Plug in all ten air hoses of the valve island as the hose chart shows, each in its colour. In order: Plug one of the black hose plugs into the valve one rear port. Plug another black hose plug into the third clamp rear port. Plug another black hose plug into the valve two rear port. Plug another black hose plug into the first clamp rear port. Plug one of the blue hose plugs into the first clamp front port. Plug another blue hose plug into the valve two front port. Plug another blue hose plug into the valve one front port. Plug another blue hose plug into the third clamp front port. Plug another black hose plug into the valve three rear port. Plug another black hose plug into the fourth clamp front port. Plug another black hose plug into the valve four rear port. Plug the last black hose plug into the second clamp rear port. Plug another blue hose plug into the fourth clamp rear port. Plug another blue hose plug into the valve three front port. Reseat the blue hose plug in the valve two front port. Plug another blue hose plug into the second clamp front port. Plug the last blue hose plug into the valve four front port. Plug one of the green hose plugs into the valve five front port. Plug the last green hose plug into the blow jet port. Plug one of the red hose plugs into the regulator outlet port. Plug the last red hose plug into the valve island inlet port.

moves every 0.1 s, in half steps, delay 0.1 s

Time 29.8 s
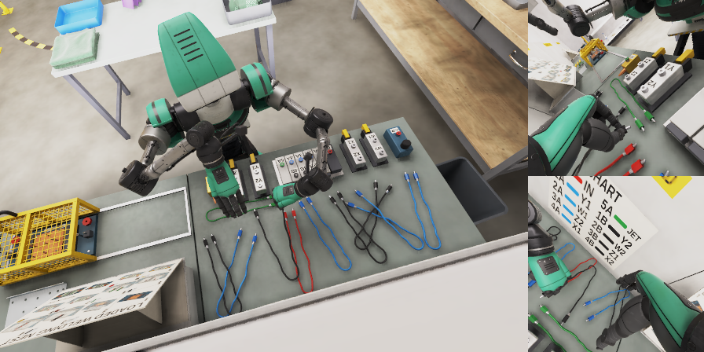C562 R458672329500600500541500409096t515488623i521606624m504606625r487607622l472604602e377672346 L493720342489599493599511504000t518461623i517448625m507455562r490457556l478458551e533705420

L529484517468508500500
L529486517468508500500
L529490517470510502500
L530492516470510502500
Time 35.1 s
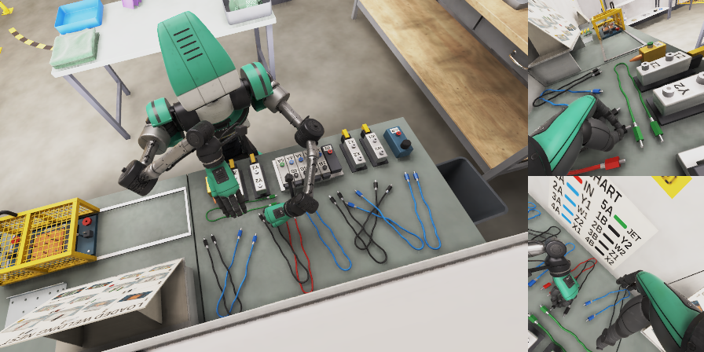C562 R458672329500600500541500409096t515488623i521606624m504606625r487607622l472604602e377672346 L482739337489595529594500535000t516460623i516446625m507455562r490457556l478458551e522710409

Lt500502500i500499500
Lt500503500i499497500m500500501
Lt500504500i499496500
Lt500510501i499489500m500501505r500502504l500502503
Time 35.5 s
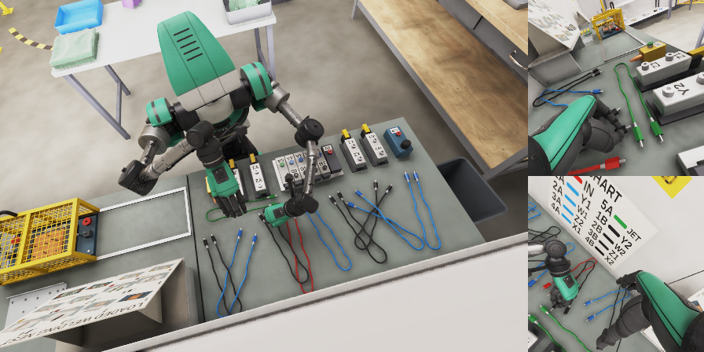C562 R458672329500600500541500409096t515488623i521606624m504606625r487607622l472604602e377672346 L482739337489595529594500535000t516463623i516444625m507455563r490457556l478458551e522710409

Lt500512501i499487500m500501504r500501504l500501503
Lt499510501m499501507r500502507l501502506
Lr500500504l500501503
L500500500m500499504r500500504l501503504
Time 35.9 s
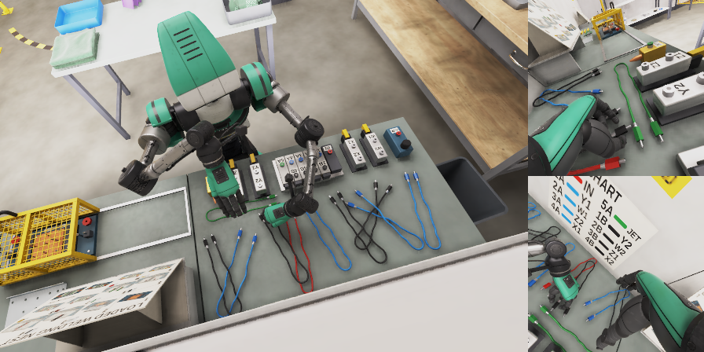C562 R458672329500600500541500409096t515488623i521606624m504606625r487607622l472604602e377672346 L482739337489595529594500535016t515475624i515431625m506457570r490459562l479460556e522710409

Lm500500502r500500502l501501503
Lm500500502r500500502
Lm500500502r500500502
Lm500500502r500501501l500500501
L498496501m500500502r500501501
L500492500r500501501
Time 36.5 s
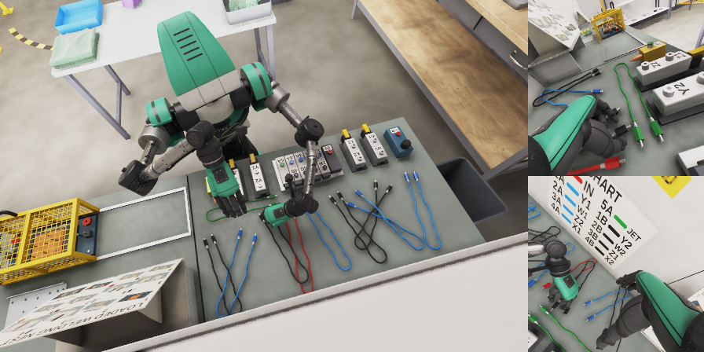C562 R458672329500600500541500409096t515488623i521606624m504606625r487607622l472604602e377672346 L482740337489595529594500535017t515476624i515431625m506456573r490459565l479461559e522710409

L500484500
L501478502e505484497
L498476501
L500478500
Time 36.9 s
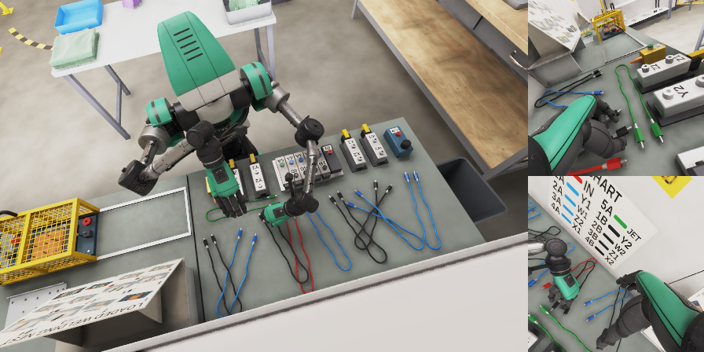C562 R458672329500600500541500409096t515488623i521606624m504606625r487607622l472604602e377672346 L482736337489595529594500535017t515476624i515431625m506457574r490460566l479461559e523707409

L500482500
L501488502
hold
hold
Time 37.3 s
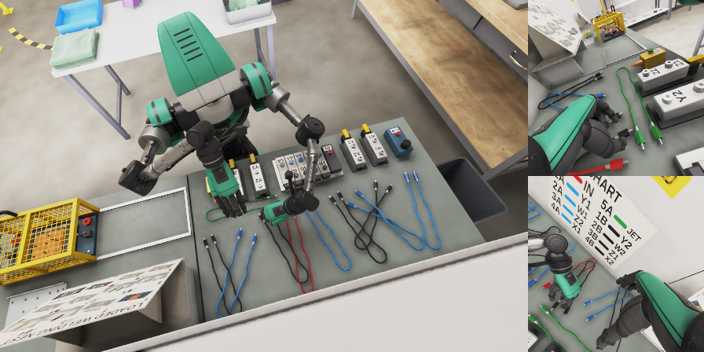C562 R458672329500600500541500409096t515488623i521606624m504606625r487607622l472604602e377672346 L482733337489595529594500535017t515476624i515431625m506457574r490460566l479461559e523706409

hold
Lt500501500i500498501
Lt500509501i499489502
Lt500522502i499480502
Lt500529500i500471499
Lt501528497i501477497
